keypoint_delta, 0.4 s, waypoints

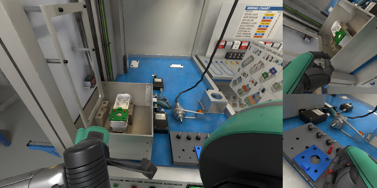R 368 581 316, -31 95 -8, -27 0 96, 1, tips 18 34 106, 19 54 108, 6 45 62, -10 43 56, -22 42 51. L -128 366 199, -35 93 7, 4 9 -99, 0, tips 33 -78 95, 29 -110 122, 5 -40 64, -10 -37 59, -22 -38 54. Base. Head -36 36. Camera 1438, 1 60 80, 100 -2 0

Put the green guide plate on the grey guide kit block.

R474447514505500483495499519t499486502i498517500m500499506r500499504l500499503 L499500501502500498502500498t500500500i500501500m500500500r500500501l500500500 B500500500
